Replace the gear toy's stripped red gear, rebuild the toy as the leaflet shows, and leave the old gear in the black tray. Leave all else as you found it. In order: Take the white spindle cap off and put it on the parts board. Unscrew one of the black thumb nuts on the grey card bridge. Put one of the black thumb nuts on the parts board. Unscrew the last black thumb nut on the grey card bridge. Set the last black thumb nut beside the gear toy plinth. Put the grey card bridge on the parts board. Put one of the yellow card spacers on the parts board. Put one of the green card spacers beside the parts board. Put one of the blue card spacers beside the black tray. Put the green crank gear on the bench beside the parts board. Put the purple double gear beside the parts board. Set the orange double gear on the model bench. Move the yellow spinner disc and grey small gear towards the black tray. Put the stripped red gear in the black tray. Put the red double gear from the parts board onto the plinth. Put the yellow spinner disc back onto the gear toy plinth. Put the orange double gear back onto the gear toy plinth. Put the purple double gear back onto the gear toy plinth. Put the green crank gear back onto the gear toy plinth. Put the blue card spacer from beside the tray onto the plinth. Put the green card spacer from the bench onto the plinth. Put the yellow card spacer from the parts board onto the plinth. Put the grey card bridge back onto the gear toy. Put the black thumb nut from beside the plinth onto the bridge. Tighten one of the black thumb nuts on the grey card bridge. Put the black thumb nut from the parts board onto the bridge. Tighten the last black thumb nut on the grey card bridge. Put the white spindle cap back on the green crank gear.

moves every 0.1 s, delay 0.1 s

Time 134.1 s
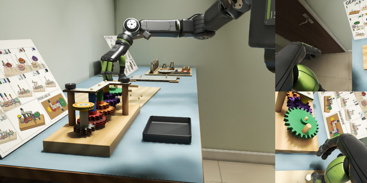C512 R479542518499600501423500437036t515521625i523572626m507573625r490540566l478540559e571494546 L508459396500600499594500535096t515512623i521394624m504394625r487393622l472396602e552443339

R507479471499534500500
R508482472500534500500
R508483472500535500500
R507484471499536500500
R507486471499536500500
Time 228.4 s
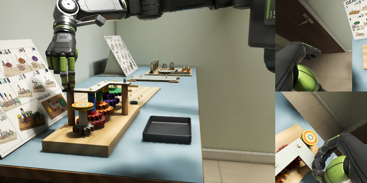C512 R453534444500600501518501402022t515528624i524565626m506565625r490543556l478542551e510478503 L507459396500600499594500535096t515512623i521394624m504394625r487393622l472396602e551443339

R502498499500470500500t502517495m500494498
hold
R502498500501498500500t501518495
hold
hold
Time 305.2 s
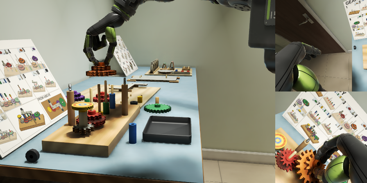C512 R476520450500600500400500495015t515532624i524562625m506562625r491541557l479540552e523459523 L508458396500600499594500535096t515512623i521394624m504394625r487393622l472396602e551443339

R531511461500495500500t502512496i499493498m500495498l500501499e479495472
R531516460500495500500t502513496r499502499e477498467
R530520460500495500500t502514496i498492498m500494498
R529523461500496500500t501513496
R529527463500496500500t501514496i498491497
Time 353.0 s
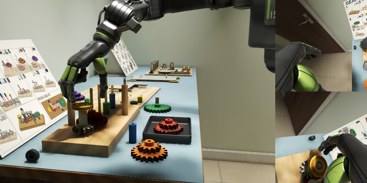C512 R471537422500600500413500450066t515506624i524587625m506587625r490541566l478540559e512477509 L507459396500600499594500535096t515512623i521394624m504394625r487393622l472396602e551444339

R548506480500507500500l501499501
R548510480501507500500
R547514480501507500500
R544518481500506500500
R538523485500506500500
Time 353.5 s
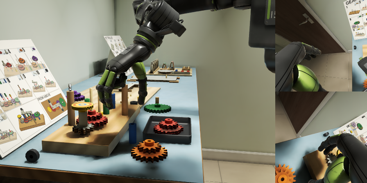C512 R496542412499600500407499462066t515506624i524587625m506587625r490540566l479539560e508485496 L508459396500600499594500535096t515512623i521394624m504394625r487393622l472396602e551444340

R531527489500507500500e498522473
R519526494500506500500
R509523498
R503513500500501499500
hold
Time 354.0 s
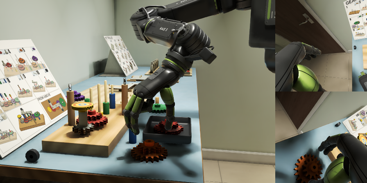C512 R507556408500600500404500471066t515506624i524587625m506587625r490540566l479539560e508494488 L508459396500600499594500535096t515512623i521394624m504394625r487393622l472396602e551444340

R501499500
hold
R501500500t500506500i500494500m500494500
R498505502t500513500i500488500m500488500
R495511504i500488500m500488500
R496513504t500511500i500488500m500488500
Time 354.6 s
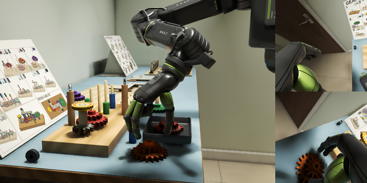C512 R507557408500600500404500471054t515512624i524581625m506581625r490540566l479539560e509495489 L508458396500600499594500535096t515512623i521394624m504394625r487393622l472396602e551444340

R500511502t500508500i500495500m500495500
R501505500t500502500i500495500m501495500
R501501499t500503500i500498500
Ri500498500m500498500
Rt501509498i499495499m500496499r500500498l500501498
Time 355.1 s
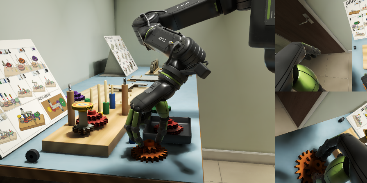C512 R505562409500600500404500471031t515523624i524569625m507569625r490540566l479539560e510497490 L508459396500600499594500535096t515512623i521394624m504394625r487393622l472396602e551444340

R502499500t500505500i500495500m500495500r500500499l500501500
Rt500509500i500495500r500500501l500500501
Rt500501501i500496501m500496501r500500501
Rt500503500i500495500m500495500
Rt500501500i500499500m500499500
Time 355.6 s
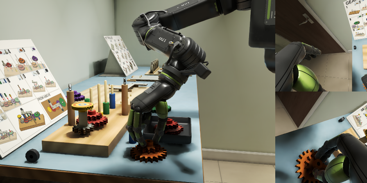C512 R505562409500600500404500471018t515531624i524564626m507564625r490540566l479539560e510497490 L508458396500600499594500535096t515512623i521394624m504394625r487393622l472396602e551444340

Rt501508498i499497499m500498499r500500499l500500499
R501499499t502515495i499495497m499496497r500500497l501500497
Rt502518494i499492497m499493497
R501498499t501516495r500500497l501500497
R501491499i498490497r500500497l501500497
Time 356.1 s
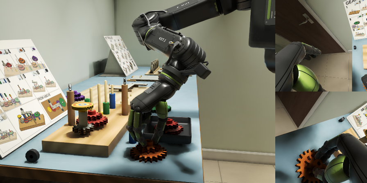C512 R505562409500600500404500471014t515533624i524563625m506562625r490540564l479539557e510497490 L508459396500600499594500535096t515512623i521394624m504394625r487393622l472396602e551444340

R500483499500501501500r500500497e496490498
R499473502501503501500m500493497r500500497l500500498e494484499
R497463506501504500500
R491458514500504500500r500501497l500500498
R486457521500505500500
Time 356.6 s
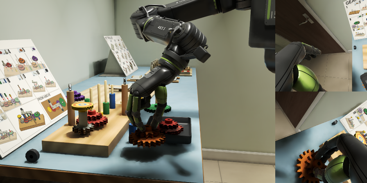C512 R504551410500600500403500475014t515533624i523562625m506562625r490540560l479539554e508491490 L508459396500600499594500535096t515512623i521394624m504394625r487393622l472396602e551444340

R482460526500506500500
R480465529500505500500r499501499l500501499e507474531
R478470531500505500500
R476473533501505500500
R473475535501505500500r500501499l500501499
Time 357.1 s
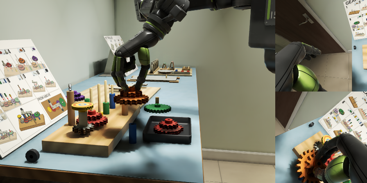C512 R494531425499600500401499484014t515533624i523562625m506562625r490541557l479540552e511478506 L508459396500600499594500535096t515512623i521394624m504394625r487393622l472396602e551444340

R472477537500505500500
R473482538500506500500
R473487538500507500500r500502499l500501500
R473496536500507500500
R475503532501508501500e512497514
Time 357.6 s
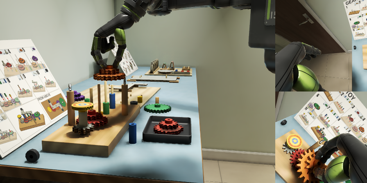C512 R479521446500600500400500495014t515533624i523562625m506562625r490542556l478541551e522473523 L508458396500600499594500535096t515512623i521394624m504394625r487393622l472396602e551444339

R485511520501506501500
R495513508500504501500
R500509502500502500500
hold
hold
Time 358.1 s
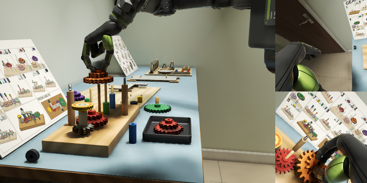C512 R471526456500600500400500505014t515533624i523562625m506562625r490543556l478542551e526473527 L507459396500600499594500535096t515512623i521394624m504394625r487393622l472396602e551444339

hold
hold
R501499501500498500500
R500500501
R501501500
R501502499
